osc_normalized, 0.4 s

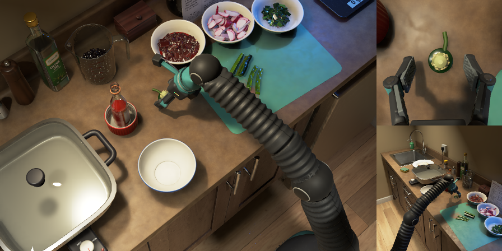R 711 151 943, 46 19 -87, 39 -92 0, 69. Camera 102 584 2181, 35 -30 -89, -64 -77 0

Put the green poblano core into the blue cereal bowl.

[0.017, 0.005, -0.016, 0.000, 0.000, 0.000, 0.40]
